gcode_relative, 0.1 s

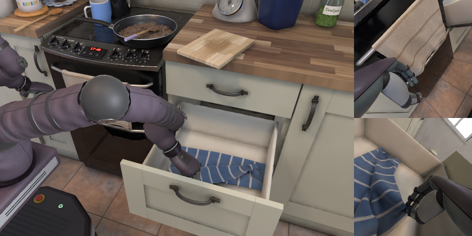R 328 -632 555, 0 0 -100, -10 -99 0, 0, tips 14 32 139, 22 41 141, 4 43 140, -13 42 136, -27 45 121. L 416 24 645, 0 0 -100, -93 37 0, 25, tips 15 -22 140, 21 -61 141, 4 -62 141, -13 -62 136, -27 -65 120. Camera -300 -817 1391, 72 26 -64, 34 -94 0

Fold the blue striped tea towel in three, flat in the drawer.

T1 G91 G1 X4.1 Y2.7 Z3.4 A0.4 B-0.1 C1.0 S0.0
T2 G91 G1 X0.0 Y0.0 Z0.0 A0.0 B0.0 C0.0 S25.1
